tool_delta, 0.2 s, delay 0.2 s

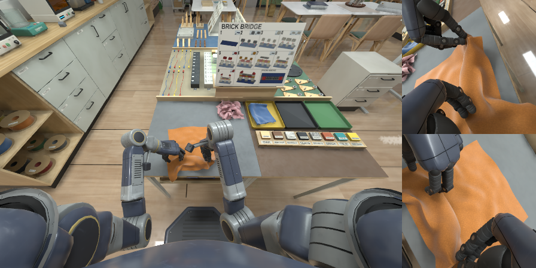R 33 572 270, 16 93 -33, -40 37 84, 0, tips 15 38 126, 25 49 125, 7 50 127, -10 43 56, -22 42 51. L -131 617 285, 1 100 0, -96 1 -26, 39, tips 15 -19 125, 24 -72 125, 6 -74 126, -10 -40 66, -21 -39 60. Base. Head 0 54. Camera 643, 0 81 58, 100 0 0

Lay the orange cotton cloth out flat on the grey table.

R500478514493501502500t500515495i496492497m498491495r500500500l501500500 L482501473500500490497t500498499i500500500m500501500r500500500l500500499 B500500500
